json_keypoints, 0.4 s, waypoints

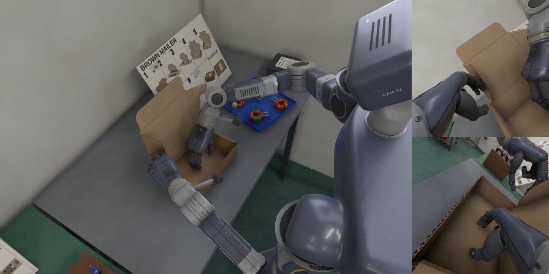R 482 -95 17, 0 0 -100, 11 99 0, 58, tips 16 9 124, 24 83 125, 6 82 125, -10 40 64, -21 40 58. L 537 58 128, 61 -29 -74, -67 32 -67, 31, tips 15 -24 124, 24 -71 126, 7 -69 125, -10 -40 66, -21 -39 59. Base. Camera 105 477 922, 35 -56 -75, -88 -47 -6
{"right": {"points": [481.6, -95.7, 137.0, 477.3, -134.3, 16.9, 486.3, -56.4, 17.1], "thumb": [15.5, 8.9, 124.3], "index": [23.6, 82.5, 125.2], "middle": [5.9, 82.1, 124.8], "ring": [-9.6, 40.3, 64.4], "little": [-21.0, 39.6, 58.0]}, "left": {"points": [464.5, 93.0, 217.1, 520.2, 66.1, 111.2, 554.1, 50.1, 145.2], "thumb": [15.1, -24.5, 124.2], "index": [24.4, -71.2, 126.4], "middle": [6.5, -69.0, 124.8], "ring": [-9.9, -40.1, 65.8], "little": [-21.5, -38.8, 59.4]}, "base": [0.0, 0.0, 0.000]}

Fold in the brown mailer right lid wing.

{"right": {"points": [481.1, -97.8, 124.2, 476.4, -135.8, 3.9, 485.1, -58.2, 4.5], "thumb": [15.5, 10.4, 124.7], "index": [23.9, 83.1, 125.8], "middle": [6.0, 83.3, 125.4], "ring": [-9.6, 40.3, 64.5], "little": [-21.5, 39.8, 57.4]}, "left": {"points": [445.4, 121.9, 239.0, 481.2, 98.4, 124.1, 516.4, 75.0, 150.8], "thumb": [14.3, -25.2, 124.2], "index": [23.4, -69.2, 125.4], "middle": [6.5, -68.9, 124.6], "ring": [-9.9, -40.0, 65.8], "little": [-21.2, -38.8, 59.4]}, "base": [0.0, 0.1, 0.000]}
